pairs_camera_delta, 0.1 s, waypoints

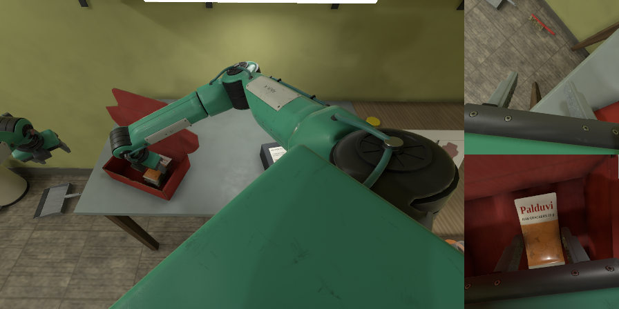R -286 48 793, 9 39 92, 93 30 -22, 57. L -619 1 738, -23 30 93, 80 -49 35, 70. Base. Head -43 54. Camera 731, 0 -59 -81

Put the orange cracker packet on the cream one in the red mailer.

R: position x=+1 y=+3 z=+6 rotation rx=-0.1 ry=-0.4 rz=-0.2 grip=-3 | L: position x=+1 y=+0 z=+0 | base forward=+0 left=+0 turn_left=+0.0
